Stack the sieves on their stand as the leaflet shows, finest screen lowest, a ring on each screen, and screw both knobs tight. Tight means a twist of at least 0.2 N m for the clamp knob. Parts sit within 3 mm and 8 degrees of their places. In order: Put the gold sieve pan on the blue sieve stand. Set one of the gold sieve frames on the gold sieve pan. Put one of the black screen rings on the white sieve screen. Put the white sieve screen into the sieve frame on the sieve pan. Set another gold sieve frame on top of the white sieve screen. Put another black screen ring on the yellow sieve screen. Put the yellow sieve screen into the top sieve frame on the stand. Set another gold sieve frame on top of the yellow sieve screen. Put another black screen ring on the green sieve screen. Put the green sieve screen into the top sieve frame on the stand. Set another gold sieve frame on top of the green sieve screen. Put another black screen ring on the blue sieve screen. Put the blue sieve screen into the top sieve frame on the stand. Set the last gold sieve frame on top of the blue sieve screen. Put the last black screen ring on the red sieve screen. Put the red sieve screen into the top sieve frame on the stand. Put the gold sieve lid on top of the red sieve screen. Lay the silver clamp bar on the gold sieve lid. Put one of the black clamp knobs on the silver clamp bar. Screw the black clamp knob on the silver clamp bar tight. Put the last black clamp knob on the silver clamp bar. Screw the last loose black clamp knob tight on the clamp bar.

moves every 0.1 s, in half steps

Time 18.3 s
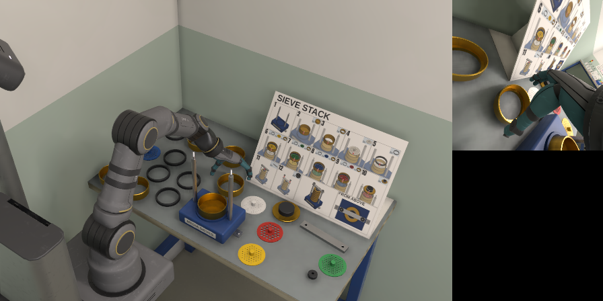C541 R506787553500600500600500492081t513483600i518595600m503596601e449697494

R500504500
hold
hold
hold
R503514499
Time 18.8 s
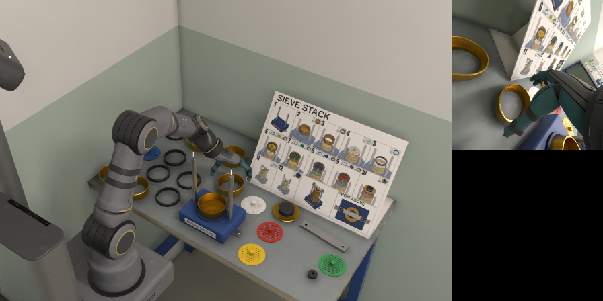C541 R506787554500600500600500492081t513483600i518595600m503596601e449698494

R503526499
R503538499
R503542499
R501538498
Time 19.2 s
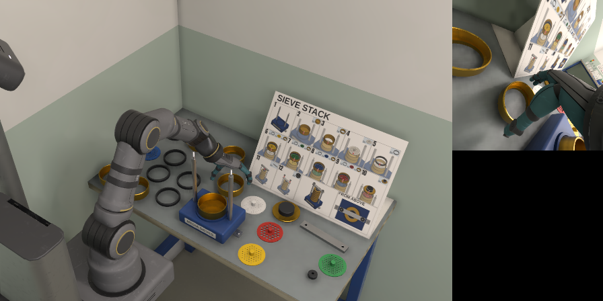C541 R506793553500600500600500492081t513483600i518595600m503596601e450699496

R501528498
hold
hold
hold
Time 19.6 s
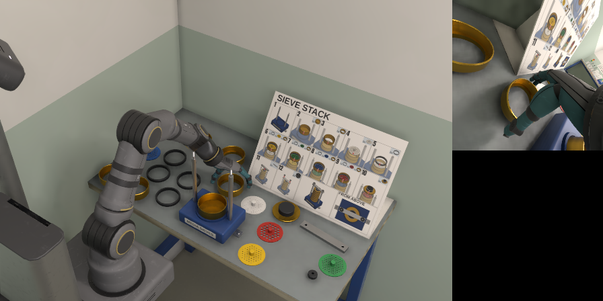C541 R506795553500600500600500492081t513483600i518595600m503596601e451700498

Rt500504502i500500501m500498502
Rt500510504i500494504m500492504
Rt500513504i500490505m500488503
Rt500511503i500486504m500488502
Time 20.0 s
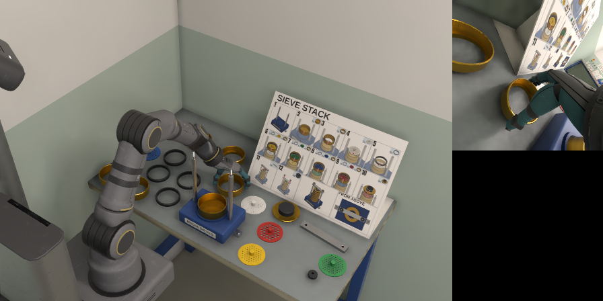C541 R506796553500600500600500492081t513490603i518591603m503589605e451700498

Ri500488502m500493501
Rt500494498i500503499m500499501
Rt500503500i500502500m500497500
Rt500513502i499496502m500495500
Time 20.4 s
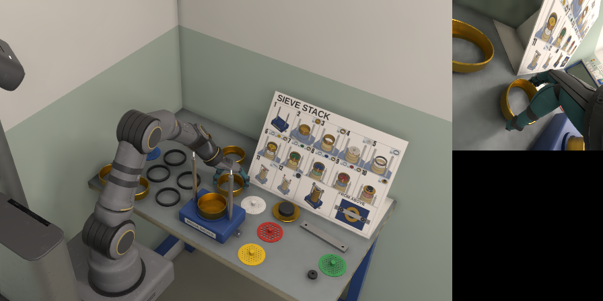C541 R506795553500600500600500492081t513491603i518588604m503584605e451700498

Rt500519503i499487503m500492500
Rm500492500
Rt500524504i500482502m501483499
hold
Rt500525503
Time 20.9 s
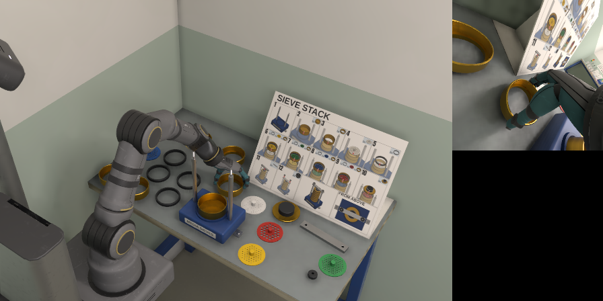C541 R506795553500600500600500492079t513491604i518582606m503582605e451700498

Ri499487501m500486499
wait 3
R500498500
R500494500
R500488500
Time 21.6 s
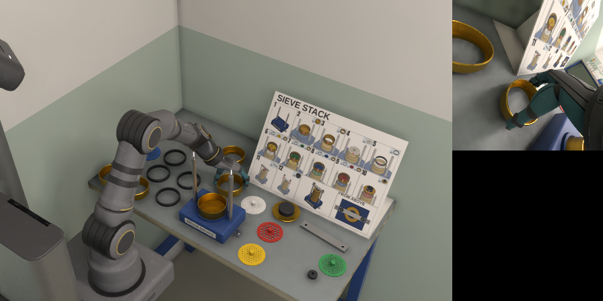C541 R506795553499600500600501492079t513491604i518583605m503582605e451700498

R500478500
R501464498
R501446494500490500500
R501426484500480500500
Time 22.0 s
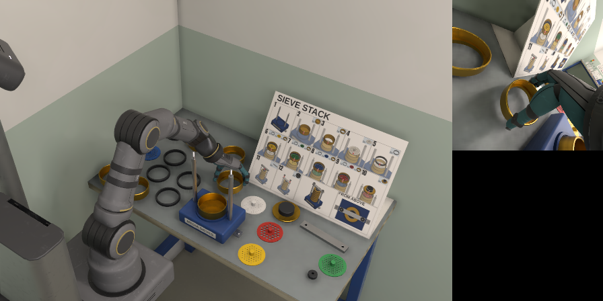C541 R506791553500600500600500493079t513491604i518583605m503582605e449698496

R498404468500460500500
R493388454500444500500
R487386438500428500500
R481394425500416500500
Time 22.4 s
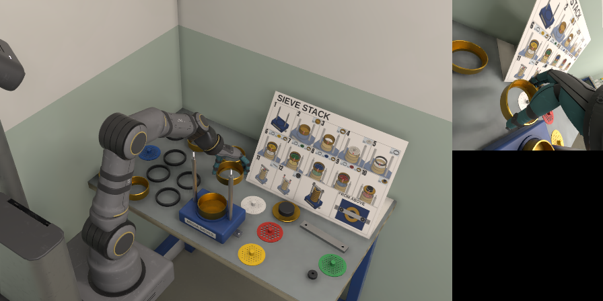C541 R505776548499600500598501518079t513491604i518583605m503582605e443691482

R473416415498408499500
R467438409499406497500
R459470406501404498500
R454500408503406499500
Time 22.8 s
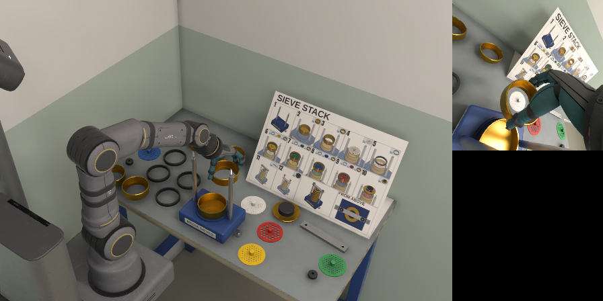C541 R500765534500600499579501561079t513491604i518583605m503582605e430689465

R455528418503416499500
R458546431502430501500e507512424
R467548451502448501500e517510447
R476542466502466501500
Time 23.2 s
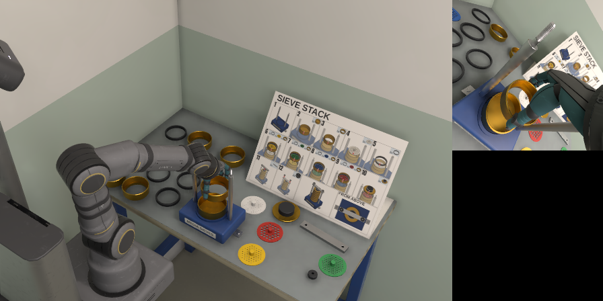C541 R494770522501600500549500587078t513491604i518583605m503582605e429690453

R486530482499480502500t499525503m501485500
R494518491
R499510497
hold
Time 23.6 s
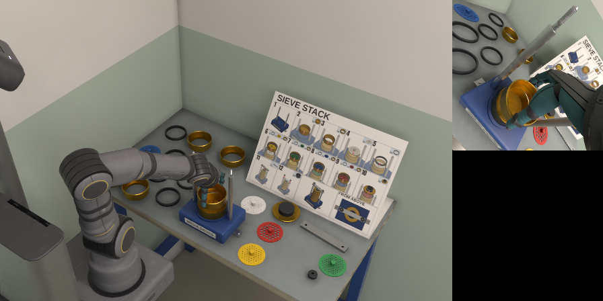C541 R492774520500600500541500591079t513491604i518583605m503583605e430691451

R502502501500500500500
R502500501
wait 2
R502500501
R502504501
R502508504
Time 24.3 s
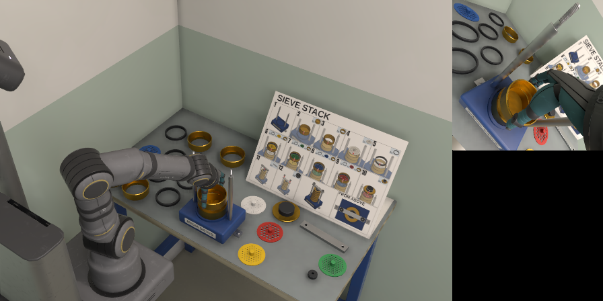C541 R492774520500600500541500591079t513491604i518583605m503583605e430690451

R502512504
R501514503
R502514501
R500516500
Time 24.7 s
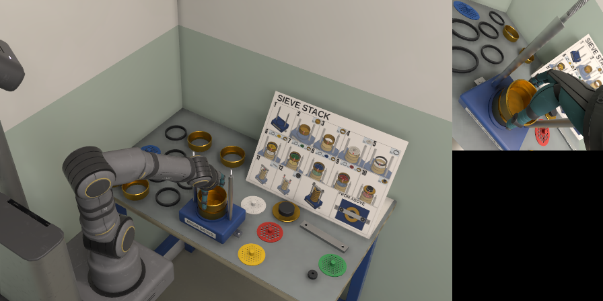C541 R492776520500600500541500591079t513491604i518583605m503583605e431690452

R502514501
R500512500
hold
hold
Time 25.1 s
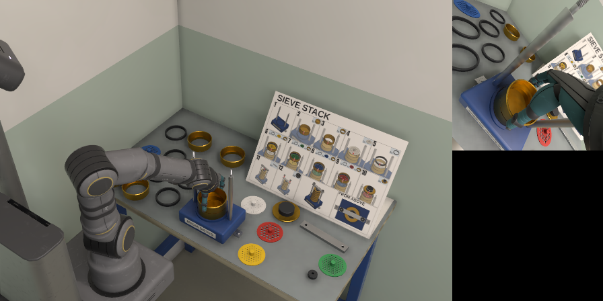C541 R492778520500600500541500591079t513491604i518583605m503583605e432690453

hold
Rt499523504i499488502m501486500
Rt500511502i500494501m501493500
Rt500501500i500501500m500501500
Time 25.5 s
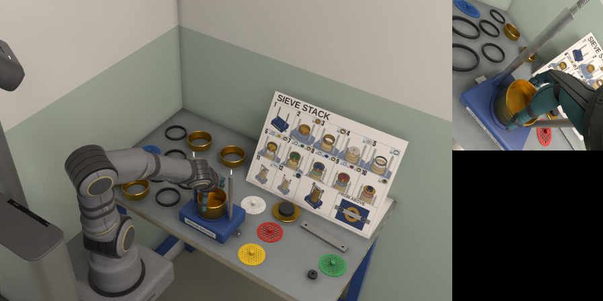C541 R492778520500600499541501591080t512490603i518583605m503583605e432690453

Rt501500500
Rt500499500i500502500m500502500
Rt500499500i500502500m500502500
Rt500498499i500503500m500503500
Rt500494497i500508497m500508498
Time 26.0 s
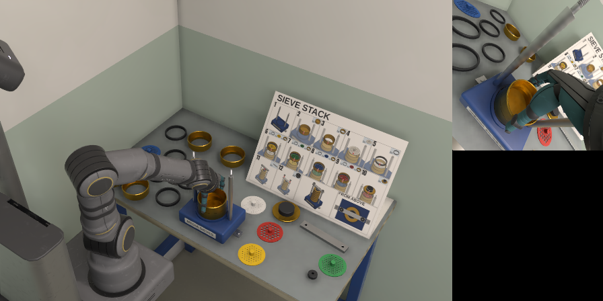C541 R492778520500600500541500591081t513488602i518588605m503587605e432690453

Rt500495497i500508496
Rt500498499i500505498
Rt502501500i500501499
R502488501t502502501
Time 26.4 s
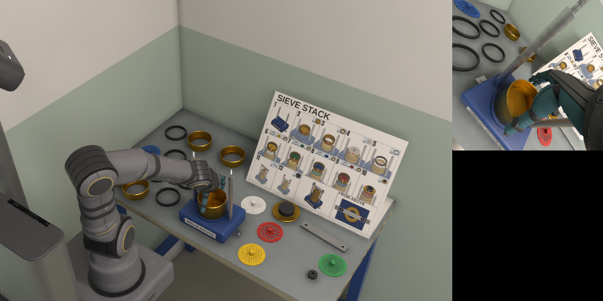C541 R492778520500600500541500591081t513484601i518594602m503593603e432690453

R502474501
R502454513500496500500
R503440530500490500500t498500500
R500434561500478500500
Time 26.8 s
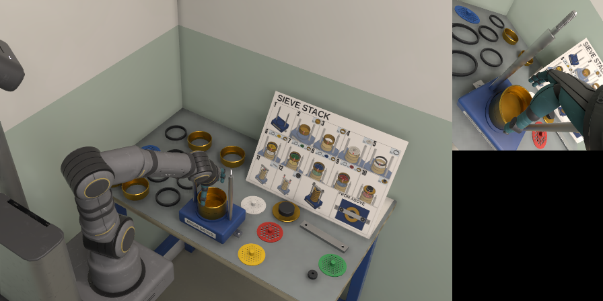C541 R492771523500600500539500592081t514485601i518593602m503593603e431690452

R496436594500466500500
R486450621500456500500
R476466638500452500500
R459488642502452501500
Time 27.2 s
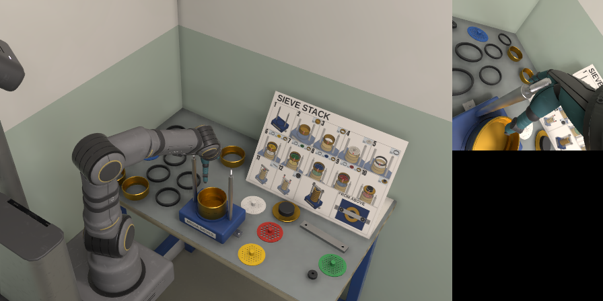C541 R490764540500600499518501598081t512486601i518593602m503593603e435689461

R446506641502454501500
R433522635502456501500
R426532631502458501500
R419542626502460501500
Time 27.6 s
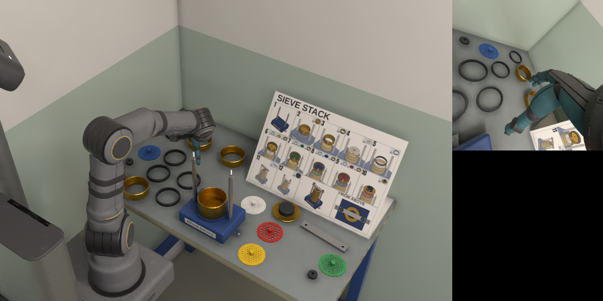C541 R480767560500600499495501600081t512486601i518593602m503593603e437690478

R418550621503462499500
R417558618503464499500
R418566614502464501500
R426572600502468501500
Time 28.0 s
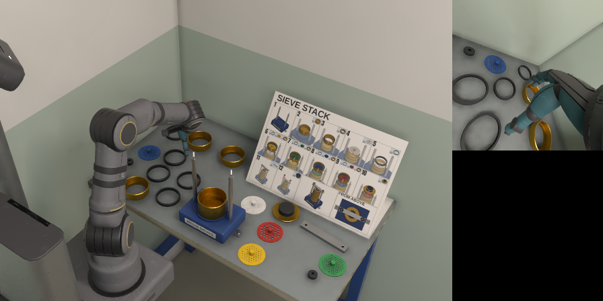C541 R467775578500600499476501597081t512486601i518593602m503593603e437694493

R437574583502474501500
R455566561502482501500
R469554542502488501500
R483538524
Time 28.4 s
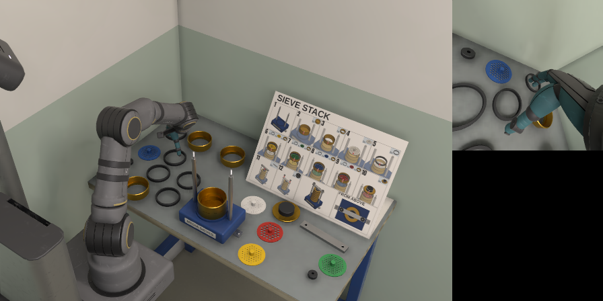C541 R460785588500600499466501594081t512486601i518593602m503593603e438701504

R493524512
hold
hold
hold
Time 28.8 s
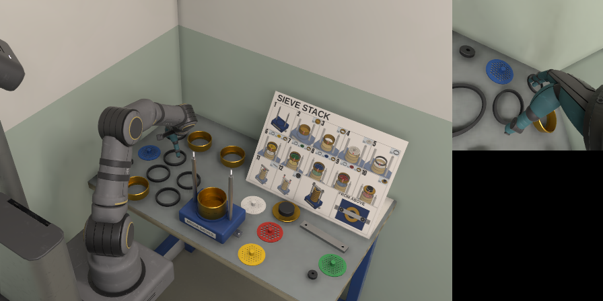C541 R459787589500600500465500594081t512486601i518593602m503593603e438702506

R500500500
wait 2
R500518496
R503538492
R503554492
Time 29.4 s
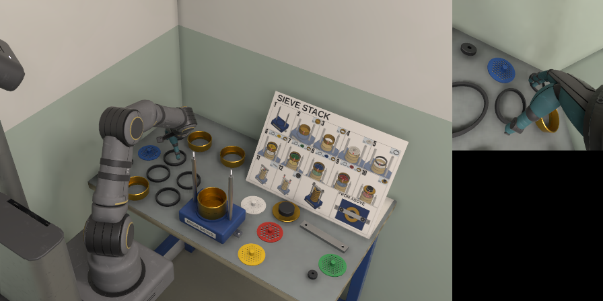C541 R459790588500600500465500594081t512486601i518593602m503593603e439703506

R503560495
R502552497e505518522
R501538498
R501524498
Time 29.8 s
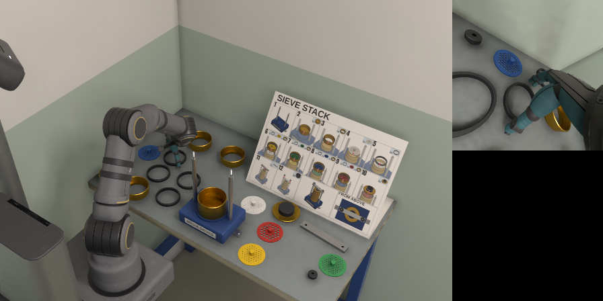C541 R459798588500600500465500594081t512486601i518593602m503593603e440705509

hold
hold
Rt500503501i500499501m501498501
Rt500509503i500493503m501492502
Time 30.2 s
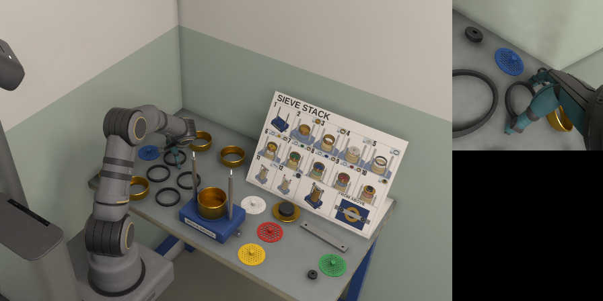C541 R459799588500600500465500594081t512487602i518593602m503592604e440706510

Rt500512503i500489503m500488502
Ri500489502
Rt500506501i500492501m500489501
Ri500493500m500494500
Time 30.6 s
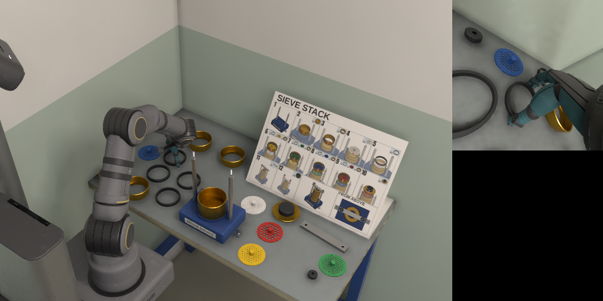C541 R459799588500600500465499594073t513496604i518582605m503583605e440706510

Rt500490497i500499500m500494500
Rm500494500
Rt500493498
Rt500501501i500495501m500498501
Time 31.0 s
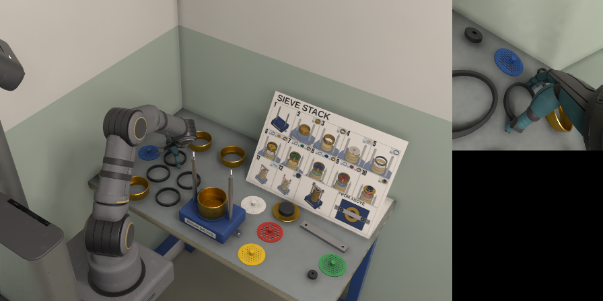C541 R459799588500600500465499594080t513487602i518581605m503580605e440706510

Rt500511503i499489501m500496501
Rt501520504i499484501m500493501
Rt501521503i499485500m500491500
Rt501521503i500481498m500487499
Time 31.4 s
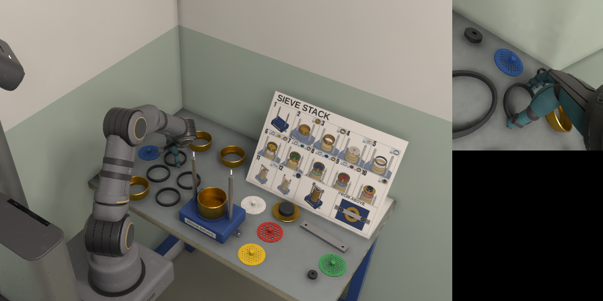C541 R459799588500600501465499594071t512493604i518576606m503578605e440706510

R501500498t501522503i500480498
R501498498t501523503
R503494499t501525504i499483499m500493500
R502488501t501526504
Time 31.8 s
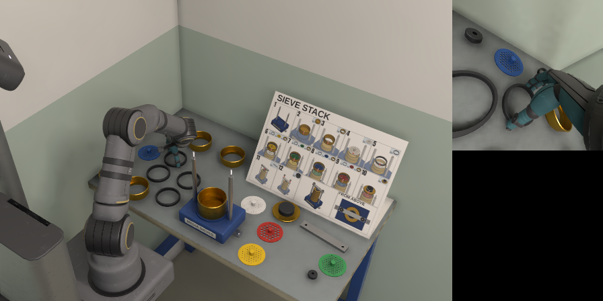C541 R459798588500600500465500594070t512491604i518573605m503574605e440705510

R502476501
R504466498
R519454488500498500500
R540446473500496500500
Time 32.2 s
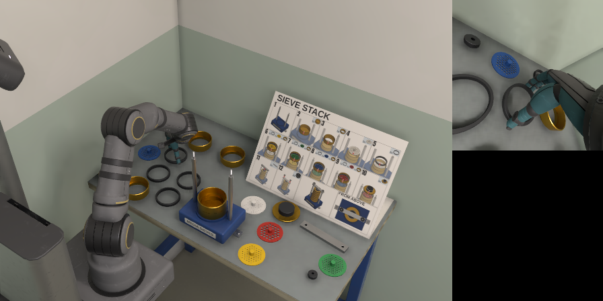C541 R460793587500600500465500594070t513492604i518574605m503575605e439704508

R569446453500494500500
R593450437500494500500
R612462426500494500500
R621472419500492500500
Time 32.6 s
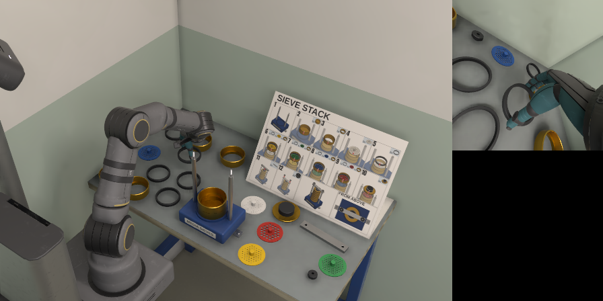C541 R474786579500600500462500593070t513492604i518574605m503575605e443701503

R625480415500492500500t500524503m501493499
R626486414500492500500e546510493
R626492414500492500500
R625496413
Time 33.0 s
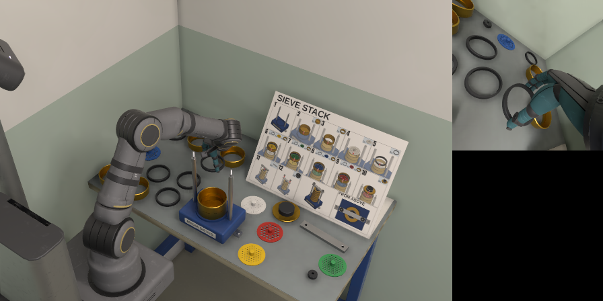C541 R493784566500600501458500591070t512492604i518574606m503575605e450702501

R624500410498494499500
R622504406498494499500
R617510403
R607518399
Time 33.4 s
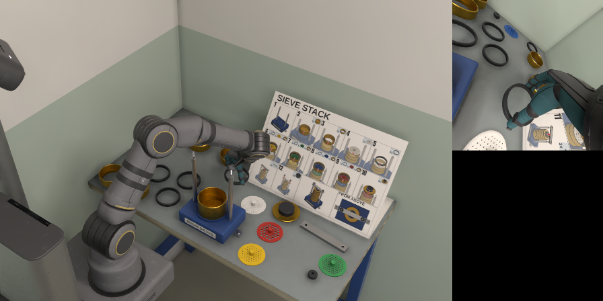C541 R511785552500600500455500590070t512492604i518574606m503575605e459706500

R589528402500500500500
R566536412500502500500
R542536432
R523532451500504500500e518514497
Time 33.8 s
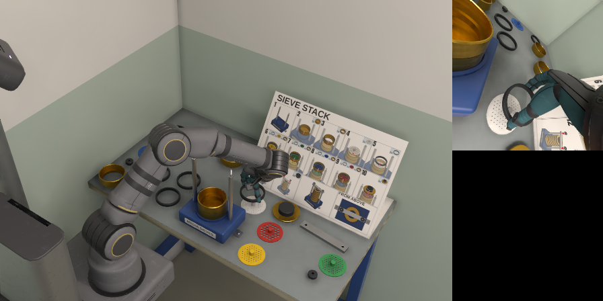C541 R521790539500600500456500590070t512492604i518574606m503575605e467709498

R511524471
R504516486
hold
R501504498
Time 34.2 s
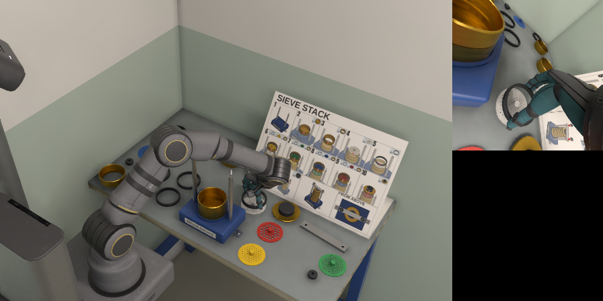C541 R522792537500600500457500590070t512492604i518574606m503575605e468711498

hold
hold
hold
R500508500
R498516499
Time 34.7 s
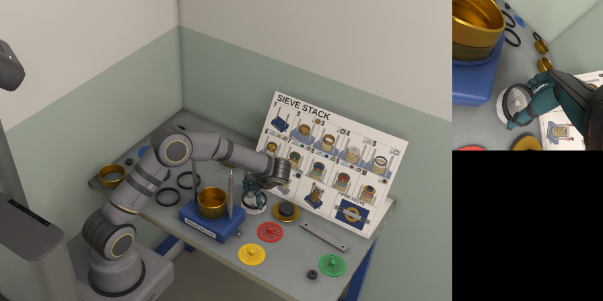C541 R522793536500600500457500590070t512492604i518574606m503575605e468711498

R498524499t502524503
R498528499
R498524499
R500518500
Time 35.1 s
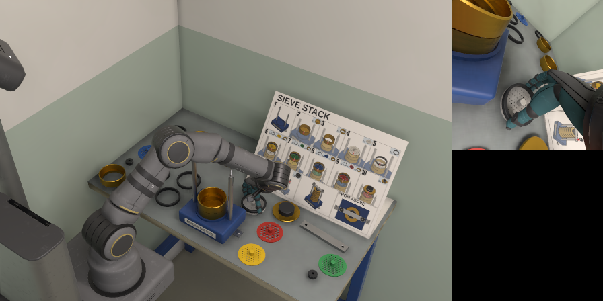C541 R522797536500600500457500590070t513492604i518574606m503575605e469712499

R500510500
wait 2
Rt500518503i500487499m500495499
Rt500506502i500496500m500498500
Rt500499500i500501500m500501500
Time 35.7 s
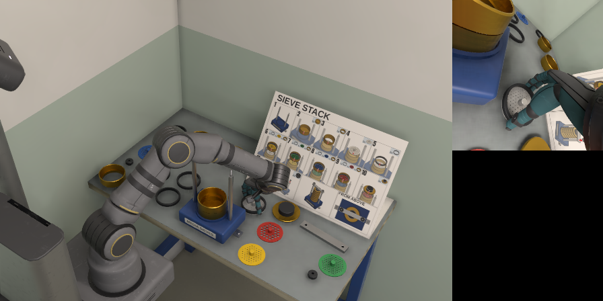C541 R522798536500600500457500590072t513491604i518574605m503575605e470713499

Rt500499499i500501500m500501500
Rt500499499i500502500m500502500
Rt500497498i500502500m500503500
Rt499494497i500508500m500507500
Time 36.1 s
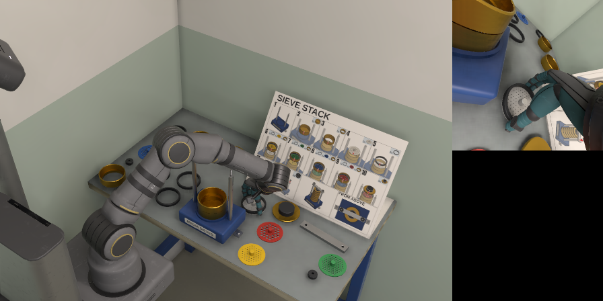C541 R522798536500600500457500590077t513488602i518577605m503578605e470713499

Rt499492496i500514498m500514499
Rt500495498i500513498
Rt501499499m500508499
R500498500t501502501
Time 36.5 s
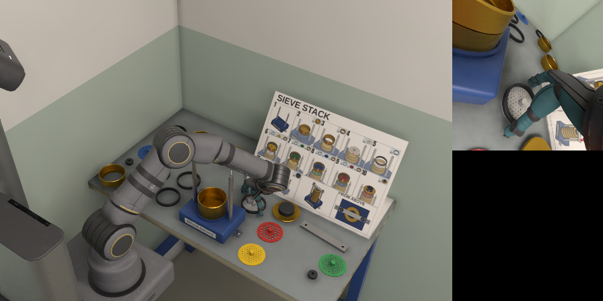C541 R522798536500600500457500590081t513483600i518591603m503591604e470713499

R500488500t500503502
R500476500t500504502
R505468496
R508468491
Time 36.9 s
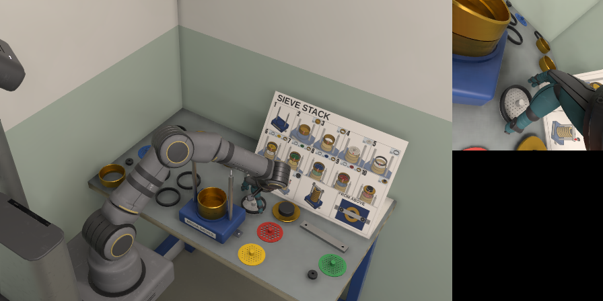C541 R522795536500600500457500590081t513487602i518591603m503591604e469712498

R508476491t500501501
hold
hold
Rt500504501i500495502m500498501
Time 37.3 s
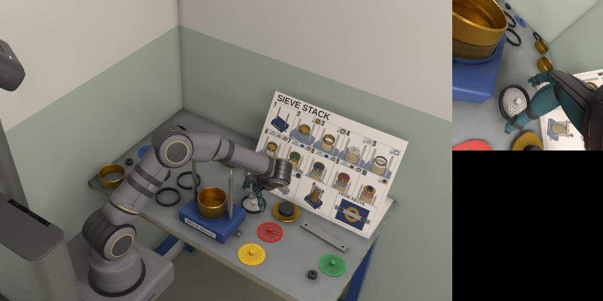C541 R523793535500600500457500590081t513487602i518591603m503591604e469711498

Rt500509502i500490502m500492501
Rt500512502i500487502m500488501
Ri500489500m500488500
Rt500510500i500489499m500488500
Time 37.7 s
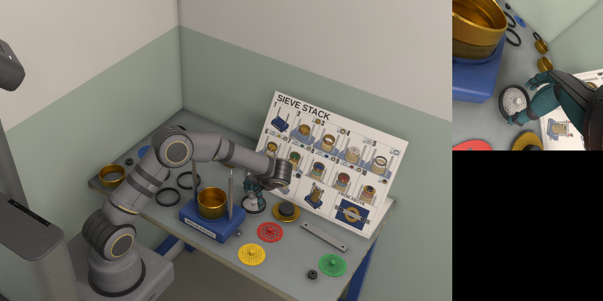C541 R523793535500600500457500590066t513499605i518577605m503579605e469711498

Rt500512500i500489500m500488500
Rt500511500i500488500m500488500
Rt500512500i500494500m500489500
Rt500504500i500495500m500495500
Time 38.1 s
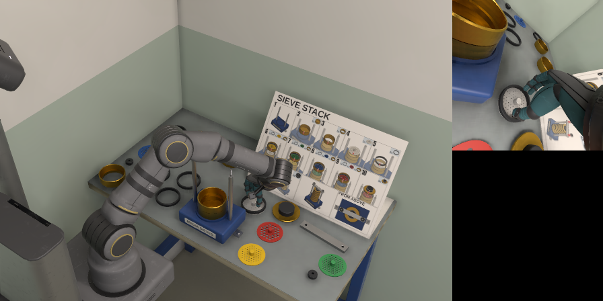C541 R523793535500600500457500590040t513512605i518565605m503565605e469711498

Rt500503500m500497500
Rt500503500
Rt500504500i500497500m500498500
Rt500501500i500499500m500499500
Rt500504500i500497500m500498500
Rt500501500i500501500m500501500
Rm500501500
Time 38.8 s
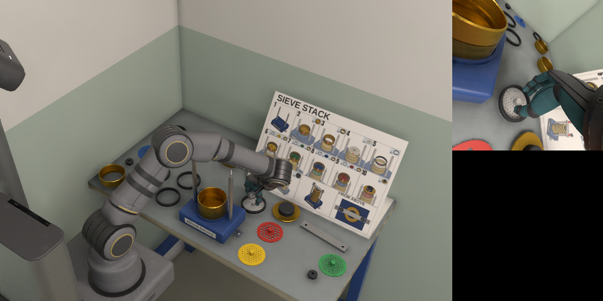C541 R523793535500600500457500590033t513516605i518561605m503562605e469711498

Rt500499500m500501500
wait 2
R500510500
R500520500
R500526500
R500526500
